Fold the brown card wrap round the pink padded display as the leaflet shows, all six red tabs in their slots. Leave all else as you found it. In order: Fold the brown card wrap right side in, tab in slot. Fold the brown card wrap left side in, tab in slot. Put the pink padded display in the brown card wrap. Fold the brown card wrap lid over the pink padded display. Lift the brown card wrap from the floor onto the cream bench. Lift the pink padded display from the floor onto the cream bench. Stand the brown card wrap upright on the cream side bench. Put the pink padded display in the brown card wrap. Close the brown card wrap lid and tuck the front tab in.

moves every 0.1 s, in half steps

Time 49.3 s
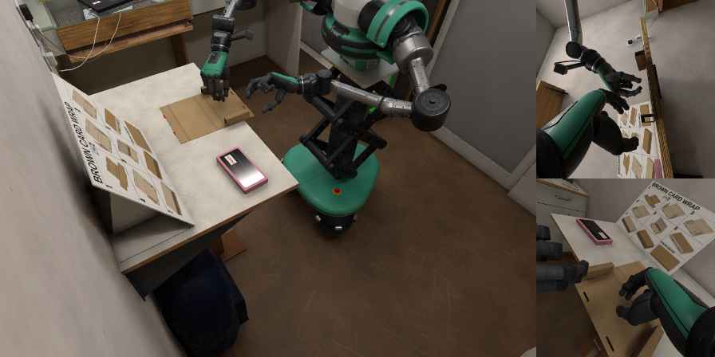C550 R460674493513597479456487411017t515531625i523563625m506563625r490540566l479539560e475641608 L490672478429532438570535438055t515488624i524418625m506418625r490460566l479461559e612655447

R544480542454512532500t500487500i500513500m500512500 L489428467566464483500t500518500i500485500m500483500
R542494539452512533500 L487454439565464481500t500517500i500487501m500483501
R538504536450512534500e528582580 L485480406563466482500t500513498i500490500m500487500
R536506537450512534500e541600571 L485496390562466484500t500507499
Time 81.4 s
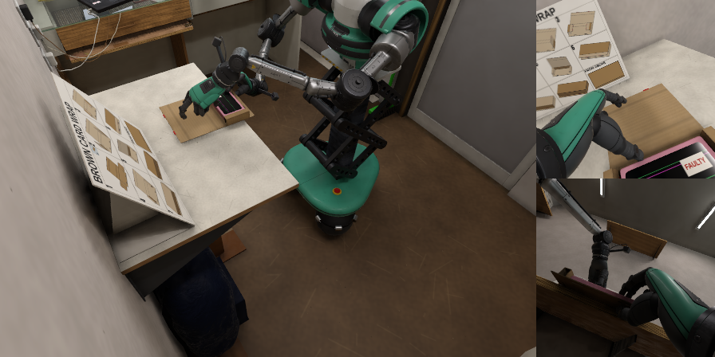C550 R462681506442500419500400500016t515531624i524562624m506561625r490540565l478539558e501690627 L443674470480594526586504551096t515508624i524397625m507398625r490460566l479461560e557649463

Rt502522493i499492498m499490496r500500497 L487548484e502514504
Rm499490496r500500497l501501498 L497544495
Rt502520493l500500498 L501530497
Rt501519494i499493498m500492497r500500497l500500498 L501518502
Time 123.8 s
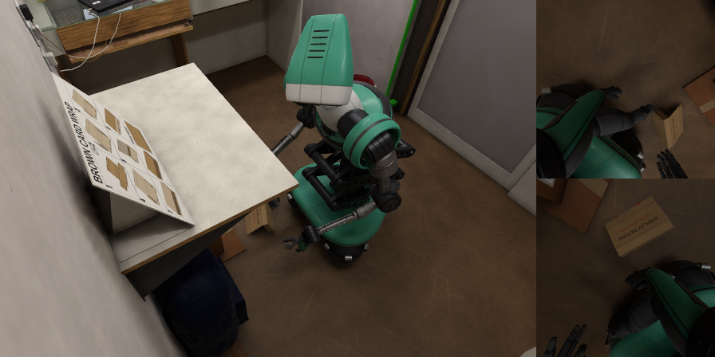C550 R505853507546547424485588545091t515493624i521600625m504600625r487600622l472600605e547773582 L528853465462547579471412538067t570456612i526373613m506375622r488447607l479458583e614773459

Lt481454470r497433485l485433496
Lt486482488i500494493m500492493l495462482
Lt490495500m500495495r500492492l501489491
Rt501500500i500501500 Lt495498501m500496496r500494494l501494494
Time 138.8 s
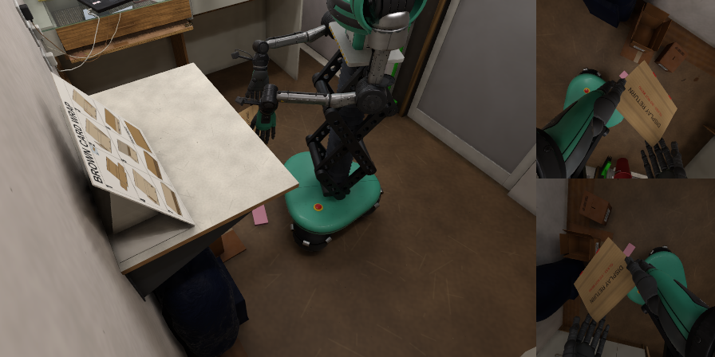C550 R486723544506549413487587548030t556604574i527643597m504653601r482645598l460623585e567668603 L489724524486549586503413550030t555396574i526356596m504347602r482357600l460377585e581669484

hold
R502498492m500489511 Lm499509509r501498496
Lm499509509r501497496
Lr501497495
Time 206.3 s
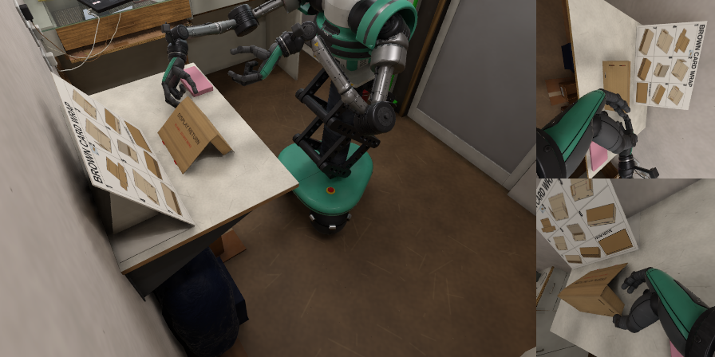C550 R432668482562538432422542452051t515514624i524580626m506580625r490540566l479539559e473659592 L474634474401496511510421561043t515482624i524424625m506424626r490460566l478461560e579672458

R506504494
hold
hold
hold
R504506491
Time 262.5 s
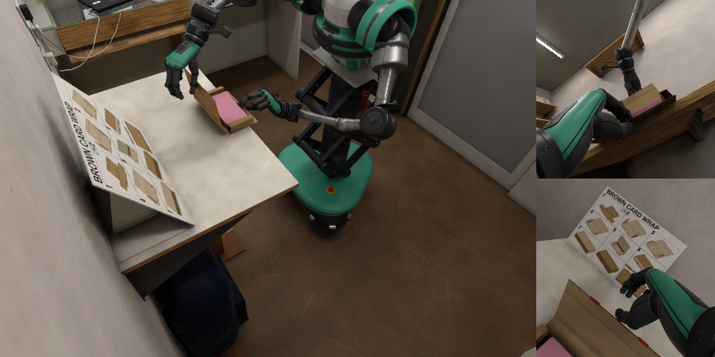C550 R439650465496597475433478429029t515525624i524569625m506569625r490540566l479539560e477623576 L476686490411509455507600504000t514458624i523447626m506446626r490457556l478459551e585681463

R552498540506512494500
R551502539509512491500
R547516536510512490500
R538530527512512489500
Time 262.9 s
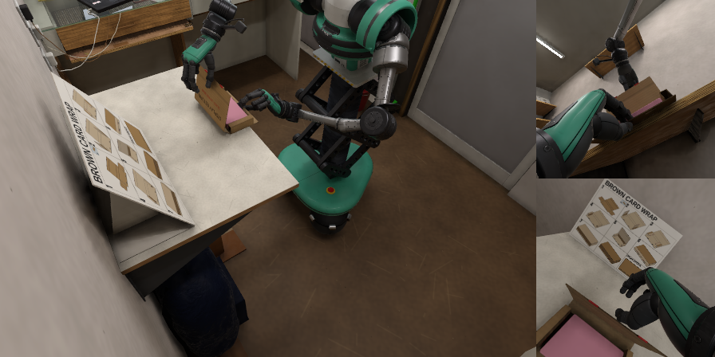C550 R449651473498598479426485435029t515525624i524569625m506569625r490540566l479539560e474620583 L476686490411509455507600504000t514458624i523447626m506446626r490457556l478459551e585681463

R519546515511510487500
R501556502511510487500
R485558490511508487500 Lt502476489i498513495m500509495
R474556482509506488500
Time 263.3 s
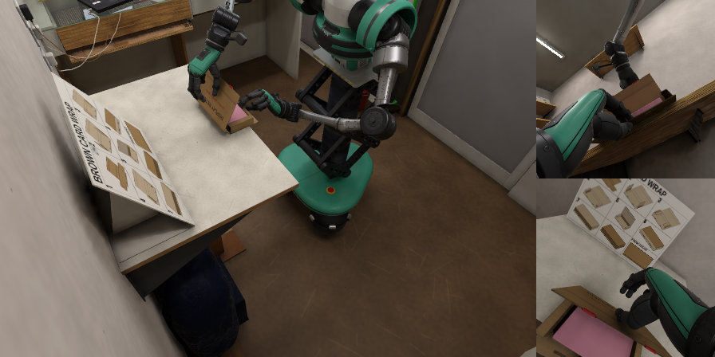C550 R451660474504599486420495440029t515525624i524569625m506569625r490540566l479539560e475624580 L476686490411509455507600504000t514458624i523447626m506446625r490457556l478459551e585681463

R468552479507506492500
R466550480506506494500t500500501
R469546480506504494500
R472538481504504495500
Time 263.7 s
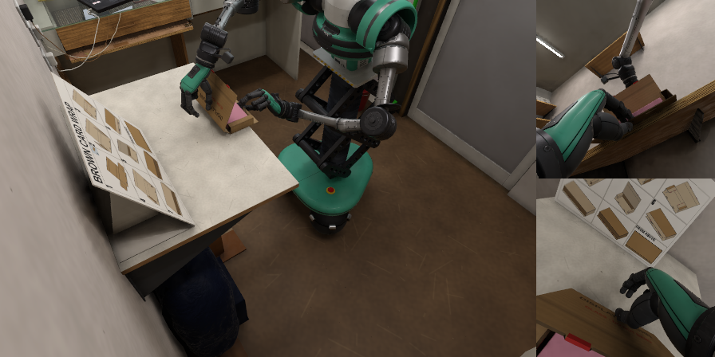C550 R444672470512599492418505443028t515526625i524569625m506569625r490540566l479539560e480629571 L476686490411509455507600505000t514458624i524447626m507447625r490457556l478459551e585681463

R478532485503504496500
R483522489
R490514494500502500500
hold
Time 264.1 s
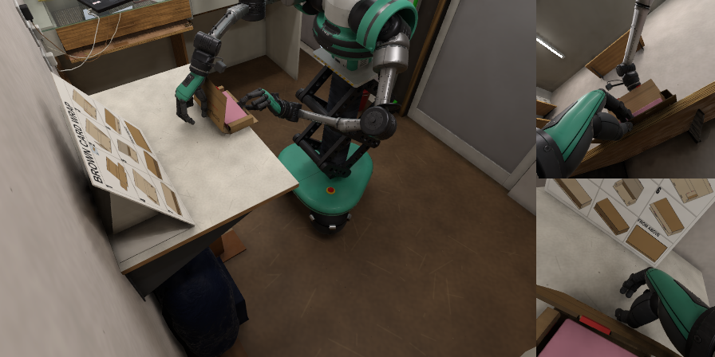C550 R441676468514599493417508445029t515525625i524569625m506569625r490540566l479539560e485632565 L476685490411508455507600505000t514458624i524447626m507446625r490457556l478459551e585681463

hold
hold
hold
R499496498
R499486498
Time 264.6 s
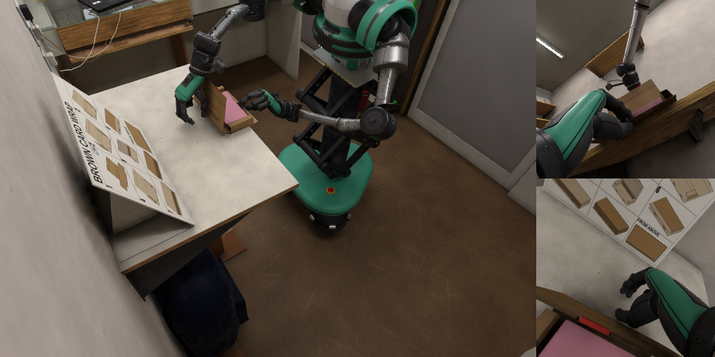C550 R441676468514599493417508445029t515525625i524569625m506569625r490540566l479539560e485632565 L476686490411509455507600505000t514458624i524447626m507446625r490457556l478459551e585681463

R504482500
R510486506
R512494509e484488520
R512498509
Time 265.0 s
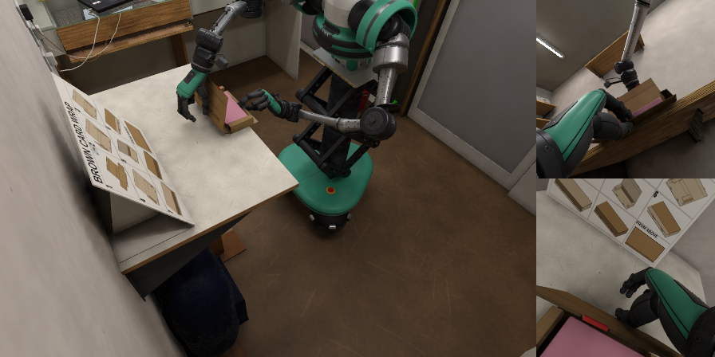C550 R442674469513599493417507445028t515526625i524569625m506569625r490540566l479539560e482630567 L476686490411509455507600505000t514458624i524447626m507446625r490457556l478459551e585681463

R508506507t500499499
R505512504
R503512501
R503508501t500497500
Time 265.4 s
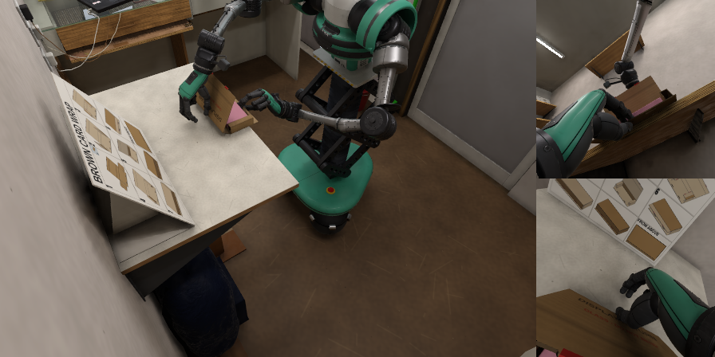C550 R443676469513599493417507445026t515528623i524569625m506569625r490540566l479539560e481630569 L476686490411509455507600505000t514458624i524447626m507446625r490457556l478459551e585681463

R506504503
R507500505t499495501
R507498505
Rt499492502
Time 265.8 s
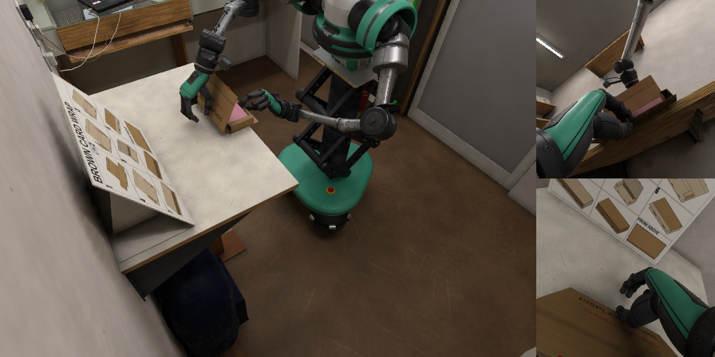C550 R444676470513599492417507445023t516530623i524569625m506569625r490540566l479539560e480630570 L476686490411509455507600505000t514458624i524447626m507447625r490457556l478459551e585681463

Rt499490502 Lt503477489
Rt499489502
Rt498488502
Rt498488502
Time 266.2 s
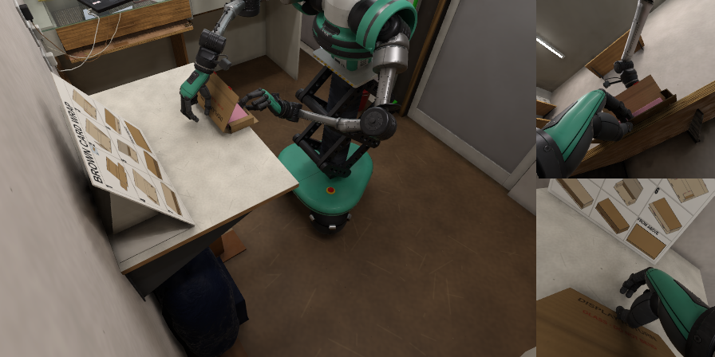C550 R444676470513599492417507445025t516529624i524569625m506569625r490540566l479539560e480630570 L476686490411509455507600505000t515458624i524447626m507447625r490457556l478459551e585681463

Rt498487502
Rt498487502
Rt498487502
R504502498 L496500497500500500500t504473487i496514494m499510495
R498502496t498486501 Lt504471486i496515493m498511494
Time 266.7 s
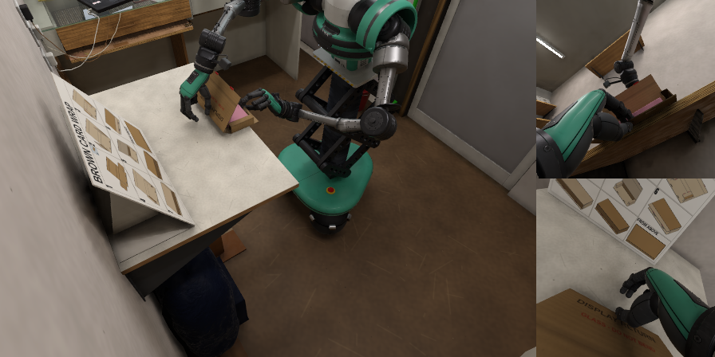C550 R444675470513599492417507445027t515527625i524569625m506569625r490540566l479539560e480630570 L476686490411509455507600505000t515458624i524447626m507447625r490457556l478459551e585681463

R494504494 Lt504470485i495516493m498512494
R492510493 Li495515493
R494514494 Li496516493m500511494
R497514495 Li498517492
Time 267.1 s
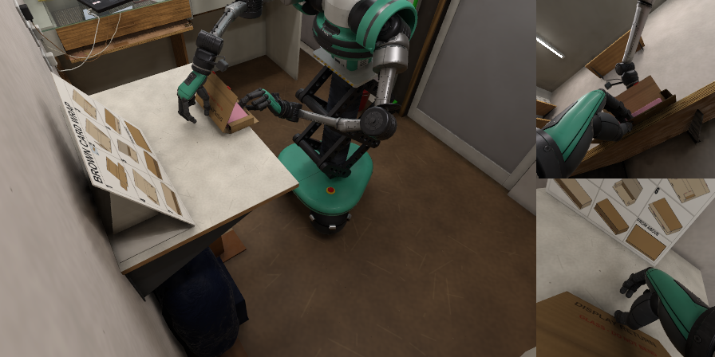C550 R442676469513599492417507445032t515521625i524569625m506569625r490540566l479539560e482631568 L476686490411508455507600505000t514459624i526448626m505447625r490457556l478459551e585681463

R501510497t499493500 Li494515493
R506508503t499494500 L497500499i492513494
R513506507
R514504508t499494501 Li496516493
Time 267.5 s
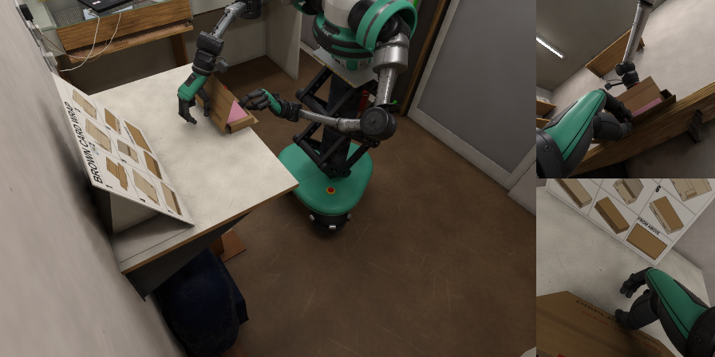C550 R442677469513599492417507445030t515524624i524569625m506569625r490540566l479539560e481631569 L476686490411508455507600505000t514458624i524448626m505447624r490457556l478459551e585681463

R515504508
R513502507
R512498505t499487502
R512494505t499485502
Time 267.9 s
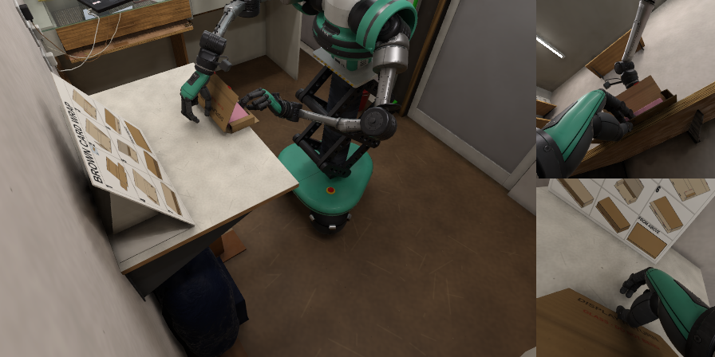C550 R444676470513599492417507445023t515530623i524569625m506569625r490540566l479539560e480630571 L476686490411508455507600505000t515459624i528448626m505447624r490457556l478459551e585681463

R513494507t499484502
R513496507t498483502
R513498507t498482502
Rt498481502 Lt505469484i491516492m501510495
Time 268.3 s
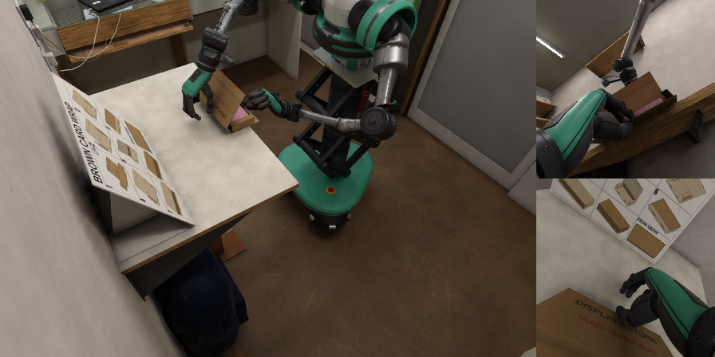C550 R446675471513599492417507445024t516530624i524569625m506569625r490540566l479539560e479630573 L476686490411508455507600505000t515459624i528448626m505447624r490457556l478459551e585681463

Rt498480502
Rt498480502
hold
Rt498481501 Li490517491m498509496
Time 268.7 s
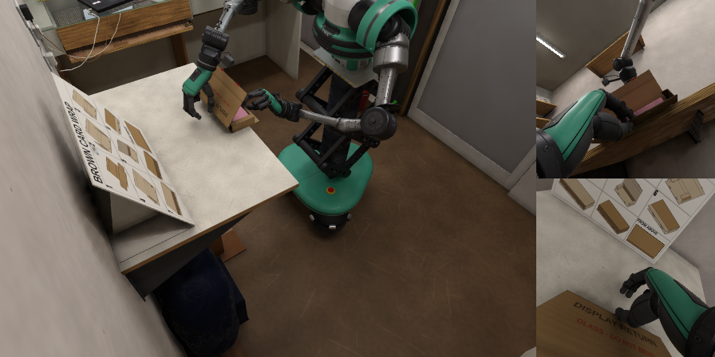C550 R446674472513599492417507445027t515527624i524569625m506569625r490540566l479539560e478629573 L476686490411508455507600505000t516459624i529449625m508448624r490457556l478459551e586681463

Rt498481501
hold
hold
hold
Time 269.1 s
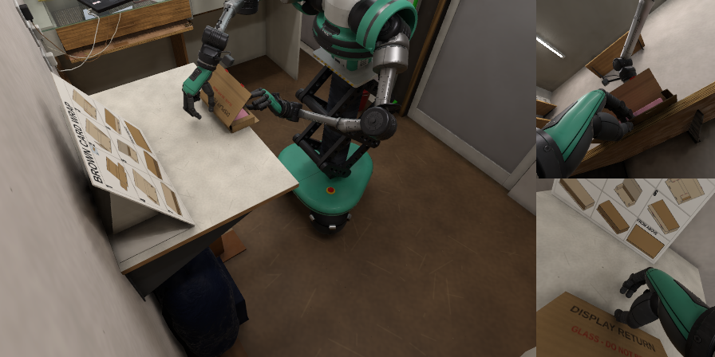C550 R446674472513599492417507445030t516523625i524569625m506569625r490540566l479539560e479629573 L476686490411508455507600505000t515459624i527448625m507447624r490457556l478459551e585681463

Rt497485500
hold
Rt497487500
Rt497488500
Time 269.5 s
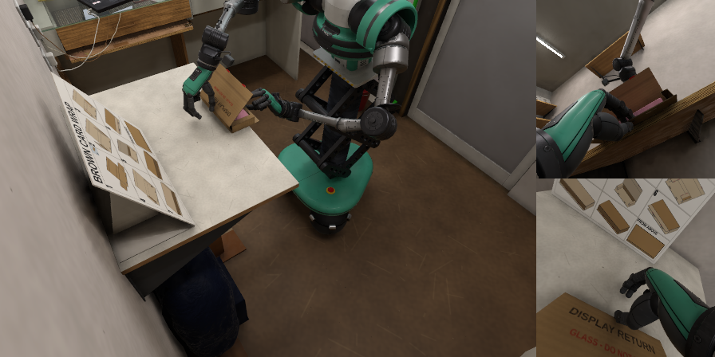C550 R446674472514599492417507445032t515521625i524569625m506569625r490540566l479539560e479629573 L476686490411508455507600505000t515459624i527448625m507447624r490457556l478459551e585681463

Rt497489500
R505510502
R506510503t497490501
R509510504t498490501 Lt506469484i492519491
R510508506t498490501
